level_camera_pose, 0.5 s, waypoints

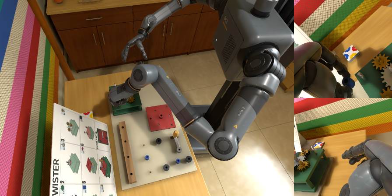R -50 712 728, 13 60 -79, -99 3 -13, 96, tips 17 -13 122, 29 106 123, 6 107 125, -18 107 121. L -104 682 424, 0 100 0, 99 0 13, 4, tips 16 -31 123, 25 -59 125, 6 -44 67, -13 -41 60. Base. Camera 827, 2 84 55, 100 -2 0
R487678432513560421401503487096t500500500i500500500m500500500r500500500 L474671356500600500599500513004t500500500i500500500m500500500r500500500 B500500500

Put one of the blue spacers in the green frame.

L469672361500600500599500513000t502494499i500506498
